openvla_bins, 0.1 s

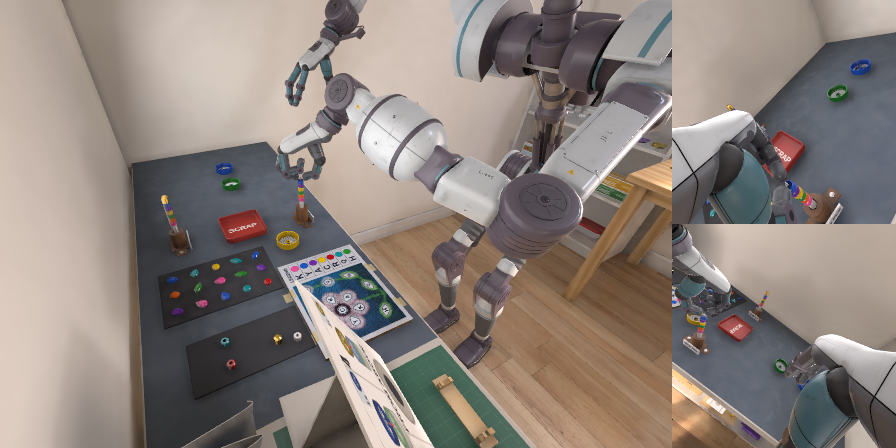R -71 -411 1053, -3 81 59, -83 31 -46, 119, tips 21 -13 152, 30 130 154, 6 130 155. L -96 -116 867, -3 81 59, 100 -2 7, 0, tips 24 -42 133, 27 -71 135, 9 -55 84. Base. Camera 557, 3 -80 -59

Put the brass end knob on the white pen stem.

128 128 128 128 128 128 255 128 128 128 128 128 128 128 128 128 128 126 119 128 125 126 16 128 129 128 128 126 128 128 128 130 128 128 128
